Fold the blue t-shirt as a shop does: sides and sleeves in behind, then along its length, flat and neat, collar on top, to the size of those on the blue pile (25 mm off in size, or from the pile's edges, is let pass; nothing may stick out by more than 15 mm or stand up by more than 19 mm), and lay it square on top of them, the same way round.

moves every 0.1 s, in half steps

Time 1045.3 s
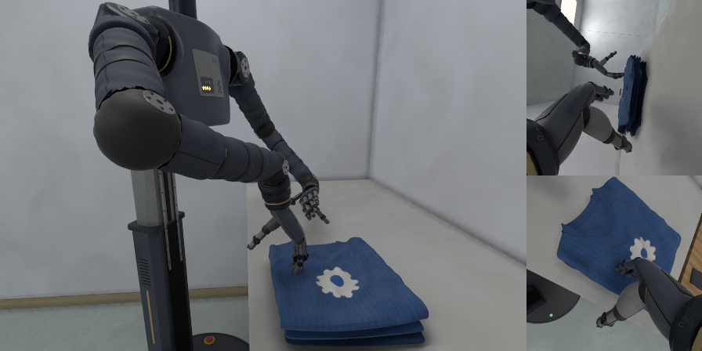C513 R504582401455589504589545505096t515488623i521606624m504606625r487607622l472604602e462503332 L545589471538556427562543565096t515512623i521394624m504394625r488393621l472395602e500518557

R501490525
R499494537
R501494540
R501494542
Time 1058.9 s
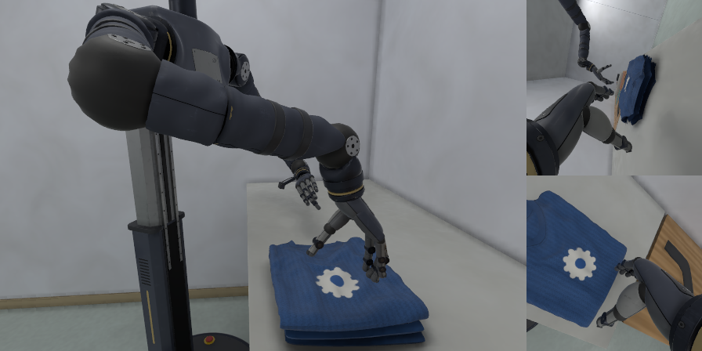C513 R535567367464593502593536506096t515488623i521606624m504606625r487607622l472604602e460490325 L542580481542566438543545578096t515512623i521394624m504394625r488393621l472395602e495502571

R466472440499498487500 L487462537506478517500
R464472439499500487500e433468470 L486464535506478517500
R464474439499500487500e432468475 L486464535505476518500
R462474440499500487500e430470480 L488466535502476516500
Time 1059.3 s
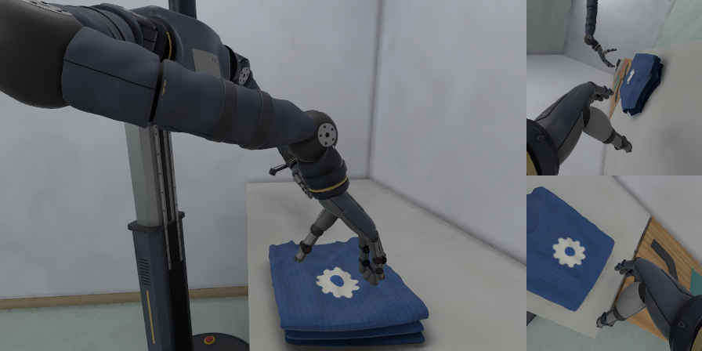C513 R527560352474597502596525507096t515488623i521606624m504606625r487607622l472604602e445484319 L539571491543576451520545587096t515512623i521394624m504394625r488393621l472395602e492488578

R461476442498500490500 L490468534504478516500
R462478446498500490500 L490470530504480516500e505438513
R471484458499500492500 L491478521502484512500e505452509
R480490471500500494500 L492488514501488508500e496474506
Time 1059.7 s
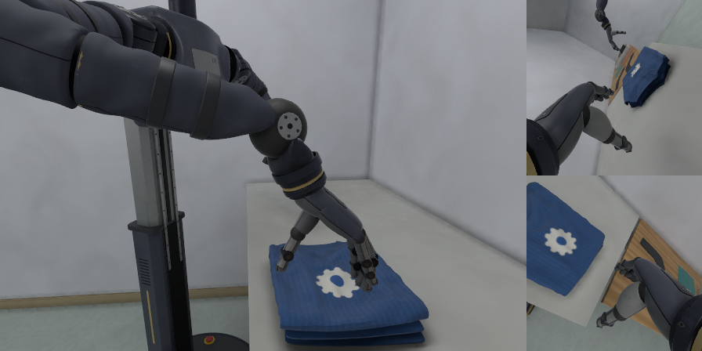C513 R519556341482598501598518506096t515488623i521606624m504606625r487607622l472604602e432479316 L537565497540581458503544590096t515512623i521394624m504394625r488393621l472395602e493475581

R485492478500500496500 L493488509499494509500e464500507
R486492480500500496500 L492488507499494509500e423524511
R481490479500500496500 L495488515502490506500e400538507
R472490472498500494500 L495486519503486507500e397540499
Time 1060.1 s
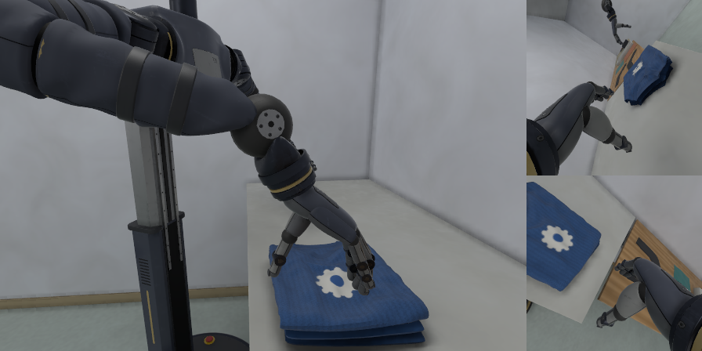C513 R516554336485599501599514507096t515488623i521606624m504606625r487607622l472604602e426476316 L536563499538584461495544590096t515512623i521394624m504394625r488393621l472395602e479479583

R469488465499500492500 L493482522504486511500e403534492
R472488466499500492500 L494484517502486512500e418530489
R478492472 L497490514504488509500e439524487
R490496485499502498500 L498496507
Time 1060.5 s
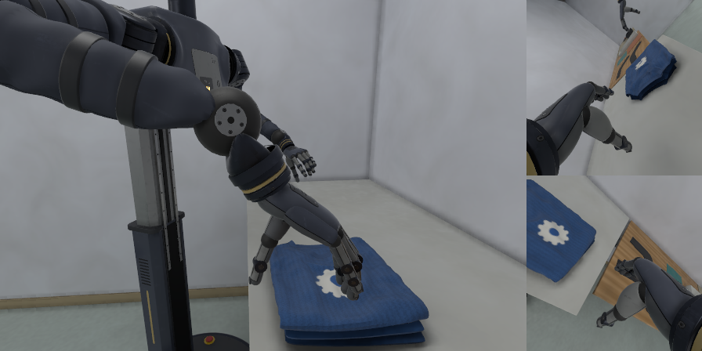C513 R511552330491600499599510506096t515488623i521606624m504606625r487607622l472604602e418472316 L535560503536587466483541589096t515512623i521394624m504394625r488393621l472395602e462485581

hold
R500500500500500500500
R500500500
hold
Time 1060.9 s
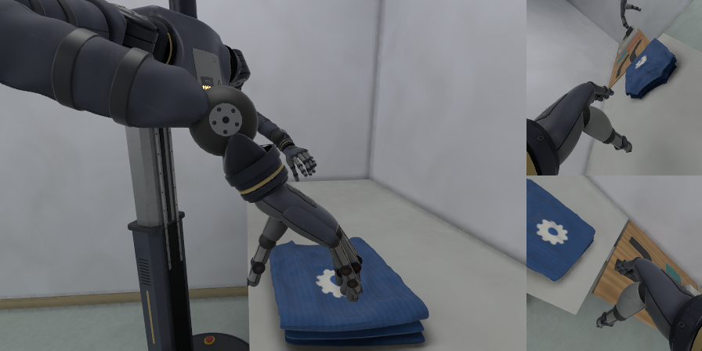C513 R510551329491600500599509506096t515488623i521606624m504606625r487607622l472604602e417472316 L535559504535588468482540590096t515512623i521394624m504394625r488393621l472395602e461486581

hold
hold
hold
L500500500
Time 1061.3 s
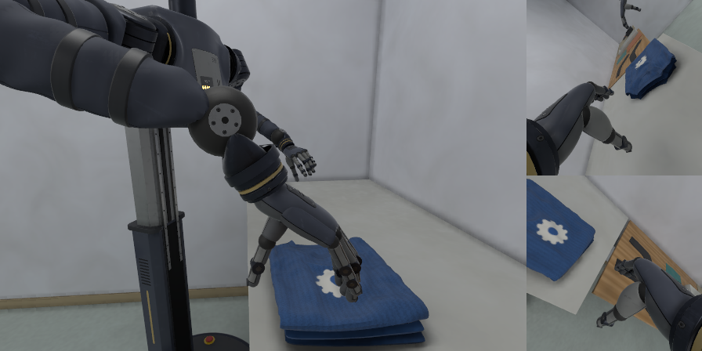C513 R510552329491600500599509506096t515488623i521606624m504606625r487607622l472604602e417472316 L534559504535588468482540590096t515512623i521394624m504394625r488393621l472395602e461486581

hold
hold
hold
hold
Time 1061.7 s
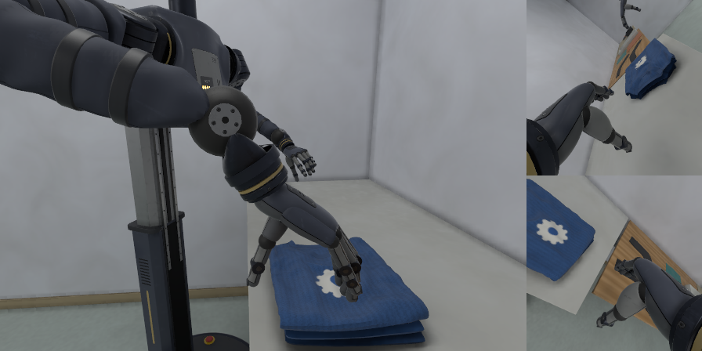C513 R510552329491600500599509506096t515488623i521606624m504606625r487607622l472604602e417472316 L534559504535588468482540590096t515512623i521394624m504394625r488393621l472395602e461485581

hold
hold
hold
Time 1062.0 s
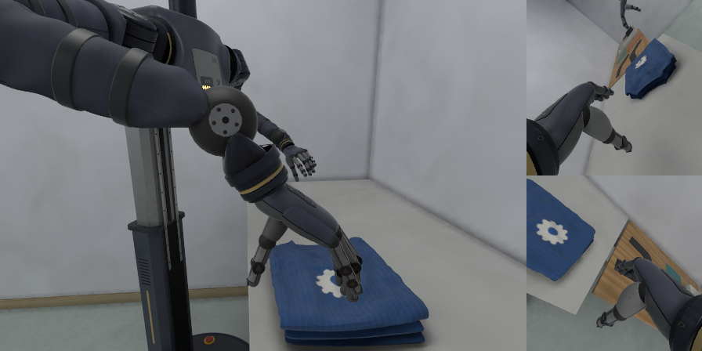C513 R510552329491600500599509506096t515488623i521606624m504606625r487607622l472604602e417472316 L534559504535588468482540590096t515512623i521394624m504394625r488393621l472395602e461485581

hold
hold
hold
hold
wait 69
done
